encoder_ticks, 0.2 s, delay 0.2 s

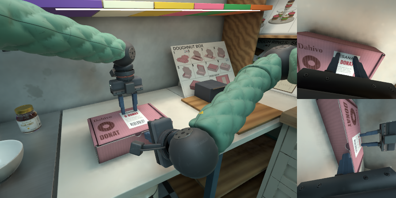R joints 90 33 -103 134 18 -102 16, 675 -34 58, 90 -8 -42, 42 -4 91, 0. L joints 111 16 -116 85 115 -75 55, 833 -45 78, -5 1 -100, -9 -100 0, 38. Torso joints 557. Base. Camera 335 164 354, 78 -47 -40, -53 -85 -4
3070,2420,875,3572,2251,892,2228,0,3311,2232,733,3017,3352,1196,2678,38,557,0,0,2048

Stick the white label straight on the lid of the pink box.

3069,2420,875,3572,2252,893,2229,2,3313,2236,732,3030,3351,1196,2685,38,557,0,0,2048
